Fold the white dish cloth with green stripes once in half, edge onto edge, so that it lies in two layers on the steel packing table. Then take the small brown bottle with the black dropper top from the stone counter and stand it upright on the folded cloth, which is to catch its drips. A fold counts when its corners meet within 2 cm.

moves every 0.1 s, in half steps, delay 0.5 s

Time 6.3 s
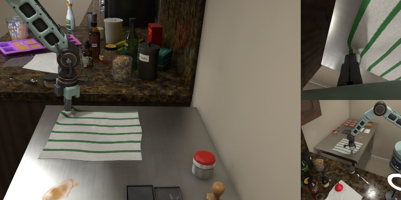C527 R434644499492599508564511424000e382513472

hold
hold
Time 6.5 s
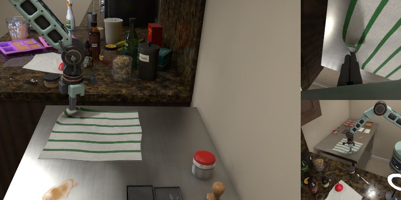C527 R440640495493599508558511419000e382512469

hold
R523484483500510500500
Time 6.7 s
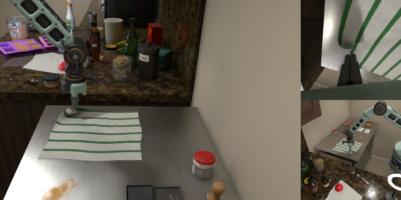C527 R440640495493599508557511419000e382512469

R549468466498522499500
R576454442498532499500
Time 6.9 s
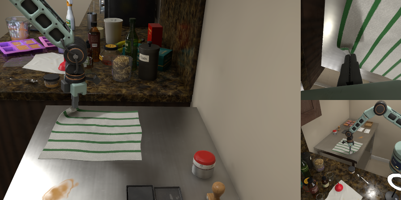C527 R440640495493599508557510418000e382512470

R586452424497538501500
R588460407497540501500
R586470395496542500500
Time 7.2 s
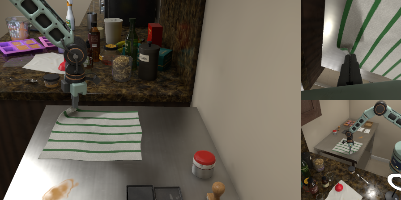C527 R441639495493599508557510418000e382512470

R578484385496544500500
R570494379497544498500
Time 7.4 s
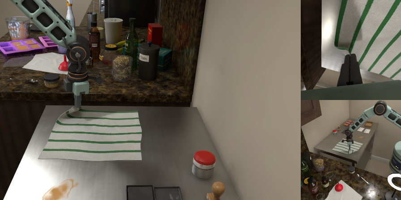C527 R445637492494599508552510415000e382512469

R560508376497544498500
R552518371497542498500
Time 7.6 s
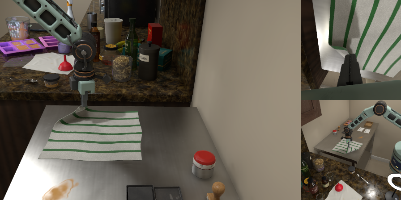C527 R452633486494600508542509410000e383513467

R545526370496542500500
R539530368496542500500
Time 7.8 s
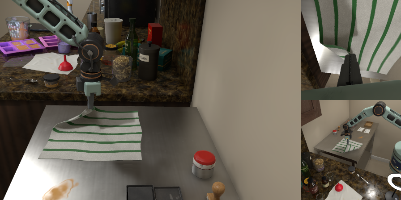C527 R459631477495600507531508405000e385516464

R534532365496544500500
R525532365496544500500
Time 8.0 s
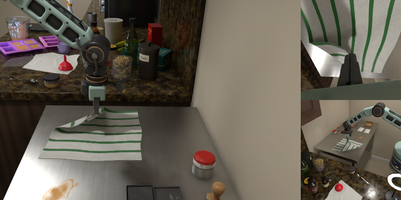C527 R465630467496600507519507402000e386519460

R510532368497542498500
R492530374497542498500
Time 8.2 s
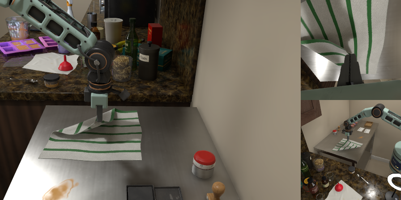C527 R469632457497600506508506400000e388523456

R466524396497538498500
R442512427498536499500
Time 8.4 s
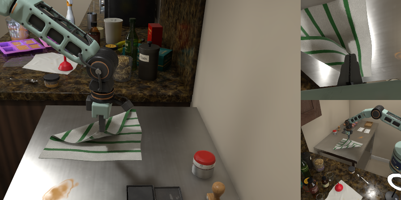C527 R473635444498600505493505400000e391530449

R422492472497534501500
R406472512496536500500
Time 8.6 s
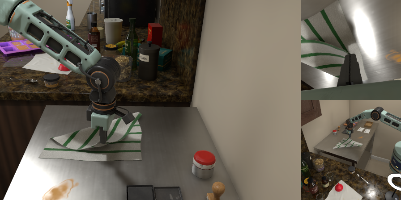C527 R474637436498600504483504401000e392533447

R404454549496538500500
R404442573496540500500
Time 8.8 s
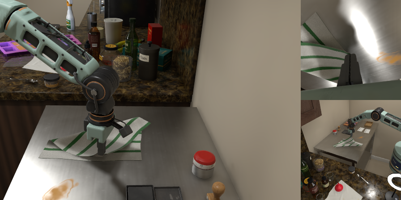C527 R473640425499600504472503404000e392536442

R409436584497540501500
R416436588497538501500
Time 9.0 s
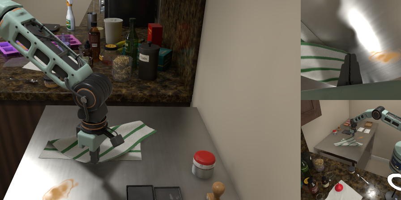C527 R469641420500600503463503407000e391534439

R427444581497526501500
R440454567499516502500
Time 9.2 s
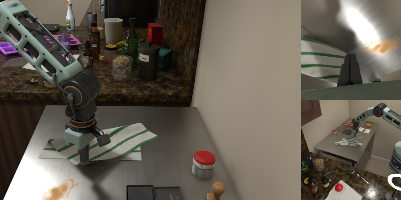C527 R461639421500600502454502411000e389526440

R459470544
hold
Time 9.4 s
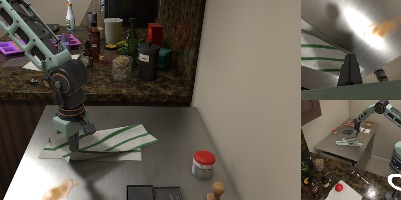C527 R452633428501600501442501419000e383511449

hold
hold
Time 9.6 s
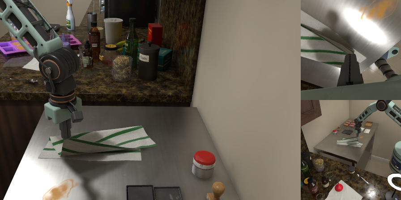C527 R447629434501600500435501424000e380507452

hold
hold
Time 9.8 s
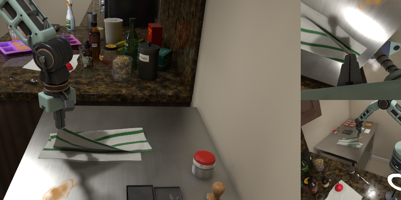C527 R442625439501600500432500426000e376501457

hold
hold
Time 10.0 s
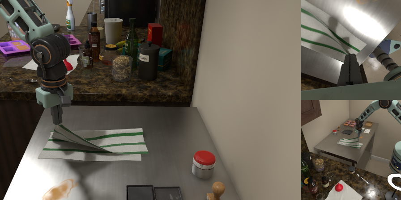C527 R441624441500600500432500427000e374499458

R479506493
R461518487500502500500
R453538481
R459556479
R467568481
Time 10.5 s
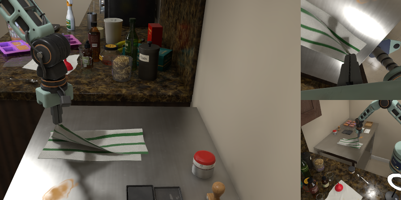C527 R441624441500600500432500427000e374499458

R474570485
R479564488
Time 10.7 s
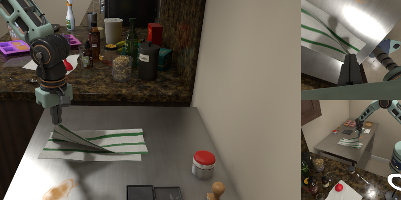C527 R439624441500600500432500427000e374499458

R482560492
R483556493
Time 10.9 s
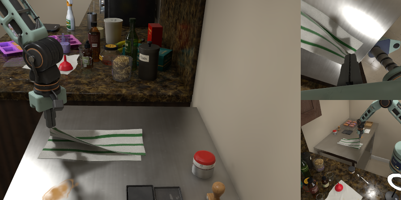C527 R435627439500600500431500427000e373498457

R484552496
R490534497
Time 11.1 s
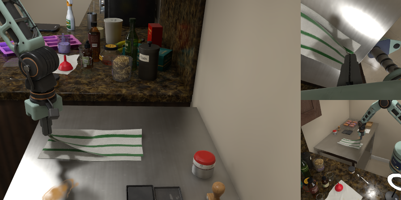C527 R432635437500600500431500427000e376501455

R494518499
R498506499
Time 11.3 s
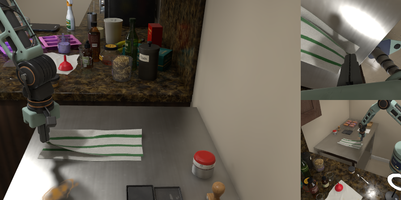C527 R431638437500600500431500427000e377502455

hold
hold
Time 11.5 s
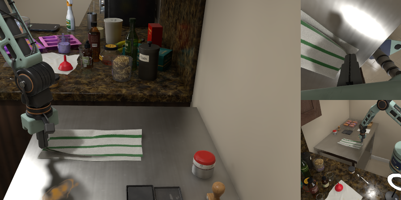C527 R430643436500600500431500427000e379505454

hold
R497484501
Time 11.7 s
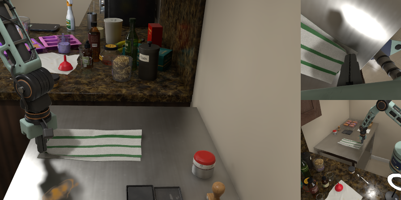C527 R429646436500600500431500427000e380507453

R494474503
R492474502
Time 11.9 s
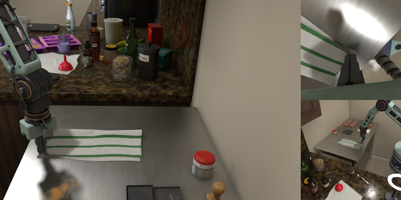C527 R429647436500600500431500427000e380507453

R492488502
R496508500
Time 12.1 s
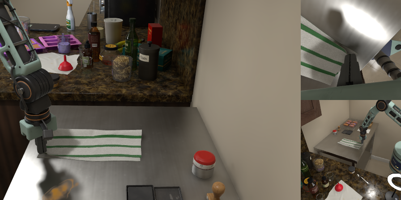C527 R429647436500600500431500427000e380507453

R499522497
R501520498
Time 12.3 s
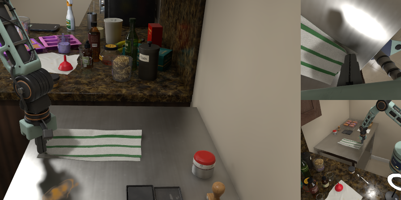C527 R429646436500600500431500427000e380507453

hold
R500504500
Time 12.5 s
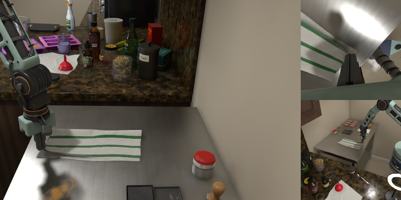C527 R428643436500600500431500427000e379505453

hold
hold
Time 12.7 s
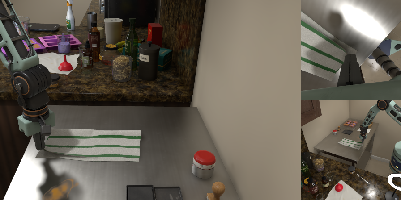C527 R428644436500600500431500427000e379505453

R500500500500500500516
hold
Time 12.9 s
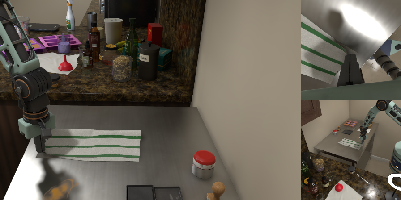C527 R428646436500600500431500427000e380506453

hold
hold
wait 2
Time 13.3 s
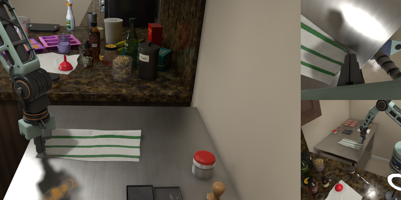C527 R428647436500600500431500427000e380507453

hold
hold
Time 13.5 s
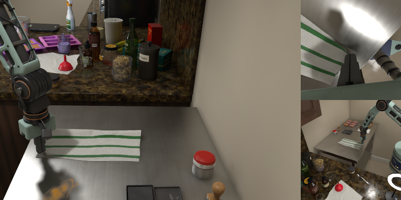C527 R428647436500600500431500427007e380507453

R497478498500500500504
R494456494500500500508
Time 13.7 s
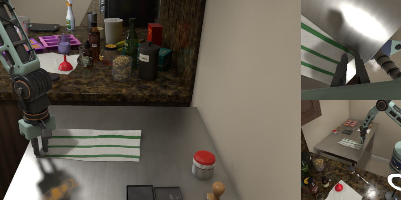C527 R428647436500600500431500427016e380507453

R492442493
R492442493
R496460495
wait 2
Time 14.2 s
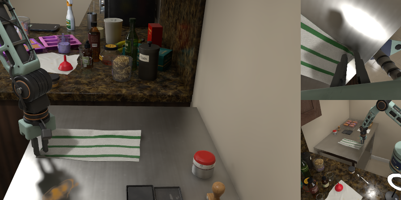C527 R428646436500600500431500427016e380506453

hold
hold
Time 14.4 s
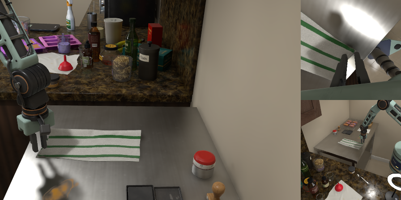C527 R427642436500600500431500427018e377503453

hold
hold
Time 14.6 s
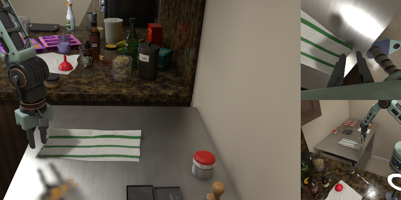C527 R427637435500600500431500427024e375500453

R500486516499490497503
R501472535500478496506
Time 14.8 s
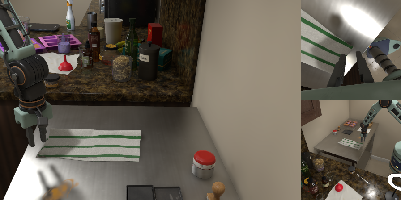C527 R427637435500600500431500427024e375499453

R501456556502464492500
R501448567503456490510
R501446572503452490500
R499448575503452490504
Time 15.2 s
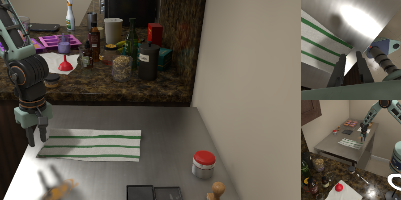C527 R427637435500600500431500427024e375499454

R500450578503452490500
R500454578503452490504
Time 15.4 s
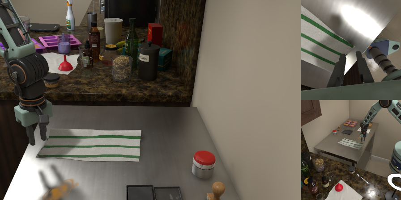C527 R427635437501600500435501424024e374498454

R500456578503450490500
R500458582502450492503
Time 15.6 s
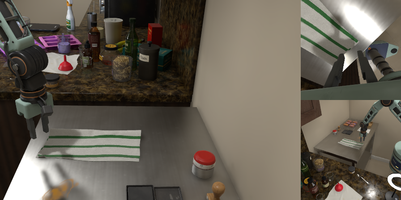C527 R427631442503600501444503417035e371495455

R498458593503450490500
R499460605503452490503
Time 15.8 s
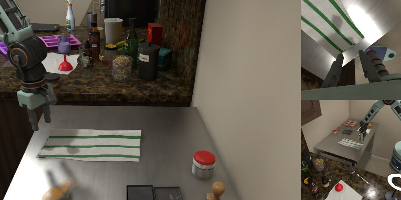C527 R427627448506600502456505410039e368491456

R498460618503452490500
R498464632503454490503
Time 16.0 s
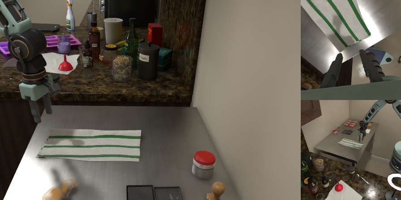C527 R427623454508600504468507405043e365488457

R497468640503454490500
R497474645503454490500
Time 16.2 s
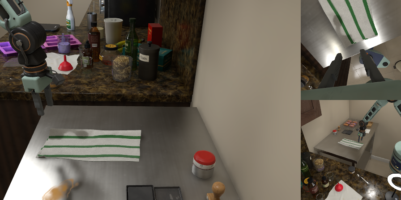C527 R427620461510599506482508402046e362486457

R496480647502454492500
R496486647502454492505
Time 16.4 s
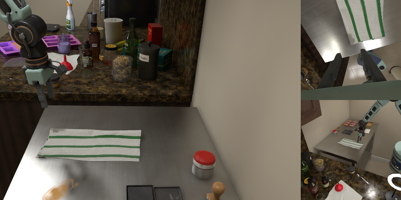C527 R427616469512599508496509400049e360484459

R498488648502454492500e508516539
R495488648503454490503e511518538
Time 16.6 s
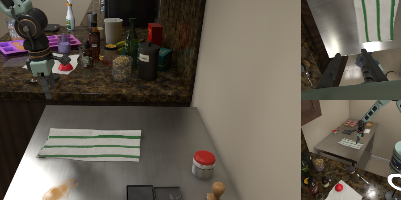C527 R427613479513599511509509401051e358483461

R496488647503454490500e512522541
R496488647503454490500e513524546
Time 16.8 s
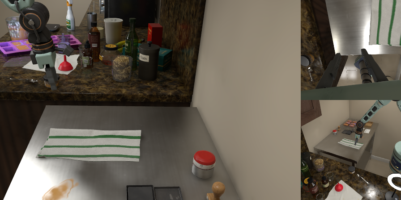C527 R427611490514598513522510403052e357482465

R496488647503454490500e514528549
R495488648505454491505e515532552
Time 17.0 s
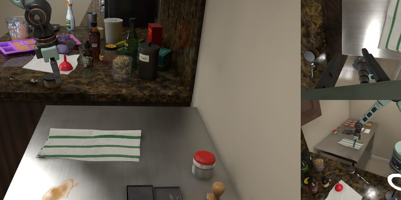C527 R427610502514598515535509407057e357483469

R496488647505456491500e516536553
R493488647505456491503
